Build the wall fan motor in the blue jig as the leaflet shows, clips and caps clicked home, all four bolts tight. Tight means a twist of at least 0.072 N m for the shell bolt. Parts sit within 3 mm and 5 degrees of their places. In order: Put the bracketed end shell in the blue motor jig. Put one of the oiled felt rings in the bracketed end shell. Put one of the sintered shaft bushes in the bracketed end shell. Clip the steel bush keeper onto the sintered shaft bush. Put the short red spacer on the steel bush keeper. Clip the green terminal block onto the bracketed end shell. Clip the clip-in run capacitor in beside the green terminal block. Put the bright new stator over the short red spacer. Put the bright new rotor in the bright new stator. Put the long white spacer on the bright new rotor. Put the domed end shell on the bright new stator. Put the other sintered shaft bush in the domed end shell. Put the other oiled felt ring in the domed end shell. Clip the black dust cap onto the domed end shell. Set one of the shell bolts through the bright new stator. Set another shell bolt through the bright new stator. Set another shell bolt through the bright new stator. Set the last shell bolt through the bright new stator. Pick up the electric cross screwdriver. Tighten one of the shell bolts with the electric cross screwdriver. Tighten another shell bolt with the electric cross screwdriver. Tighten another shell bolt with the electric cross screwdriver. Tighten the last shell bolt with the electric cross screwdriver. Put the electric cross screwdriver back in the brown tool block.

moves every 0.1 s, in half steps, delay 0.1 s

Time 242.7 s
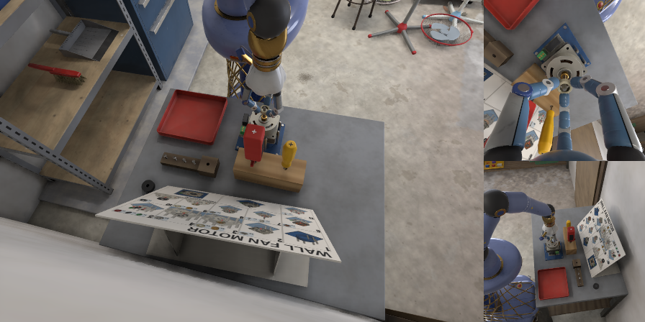C564 R508634354501600499599499515022t500482646i517510646m483509646e483512404

R499528502
R500518500
R500512500
R500508500
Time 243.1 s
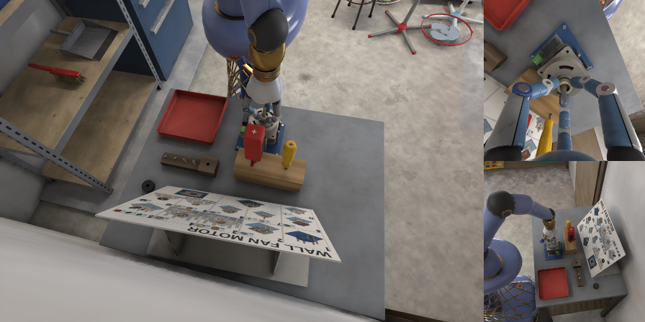C564 R508639354501600499599500515022t500482646i517510646m483509646e484514401

hold
hold
hold
R500500500
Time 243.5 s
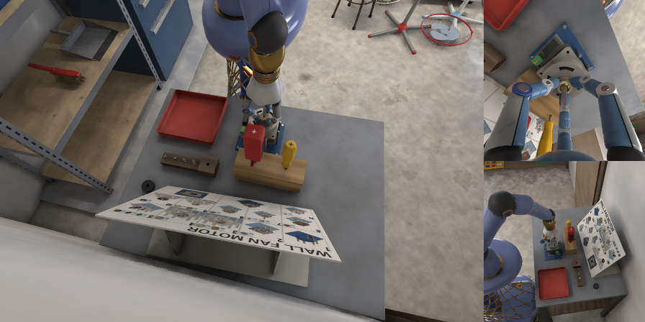C564 R508640355501600499599500514022t500482646i517510646m484509646e484514401

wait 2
Rt500501500i499499500m501499500
Rt500499500i499500500m501500500
Ri501501500m499500500
Rt500498500i502501500m499501500
Rt500498500i502501500m498501500
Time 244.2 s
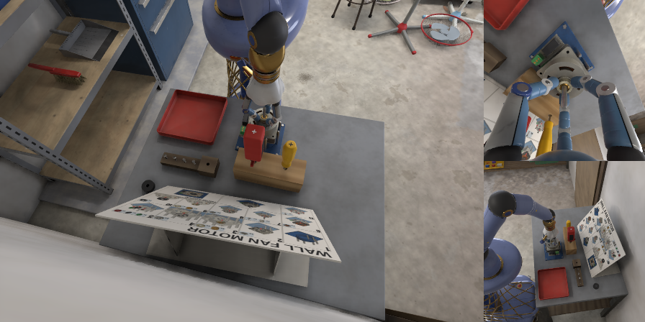C564 R508640355501600499599500514024t500481647i518510646m483510647e484514401

Rt500497500i503502500m497502500
Ri501501500m498501500
Rt500497500i501500500m498501500
hold
Ri501500500
hold
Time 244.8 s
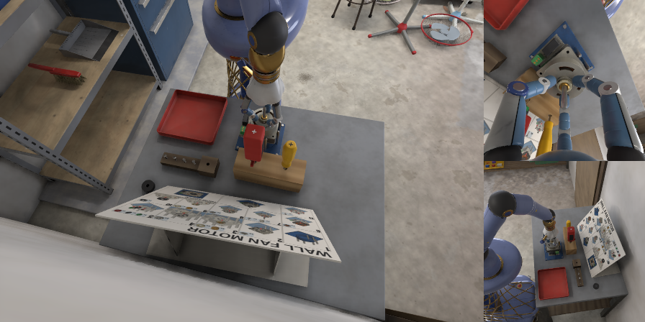C564 R508640355501600499599500514032t500476647i521512646m480512647e484514401

hold
R500492500
R500480500
R500478500
R497486501
hold
